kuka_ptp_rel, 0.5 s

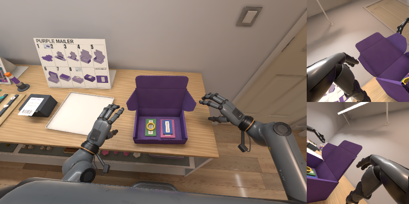R joints -22 34 9 122 112 -46 -73, 465 -214 978, 50 58 -65, 42 49 76, 88, tips 17 -6 123, 28 96 125, 6 101 124, -17 101 121. L joints -48 36 -20 140 49 13 -36, 387 184 964, 77 -26 -58, -55 18 -81, 96, tips 17 13 122, 29 -103 124, 6 -107 125, -18 -107 121. Torso joints 733. Base. Camera 124 5 1478, 59 5 -81, 8 -100 0

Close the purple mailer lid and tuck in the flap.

R: PTP_REL {A1 19.71, A2 8.51, A3 -2.68, A4 -9.68, A5 3.27, A6 -13.04, A7 8.78}
R: GRIP(67.8)
R: SET_thumb({thumb_x 0.6, thumb_y 6.9, thumb_z -0.4})
R: SET_index({index_x -1.6, index_y -10.0, index_z 0.2})
R: SET_middle({middle_x 0.0, middle_y -7.4, middle_z 0.0})
R: SET_ring({ring_x 0.6, ring_y -7.2, ring_z -0.1})
L: PTP_REL {A1 -0.25, A2 -4.86, A3 -6.27, A4 1.69, A5 -3.29, A6 1.16, A7 -5.00}
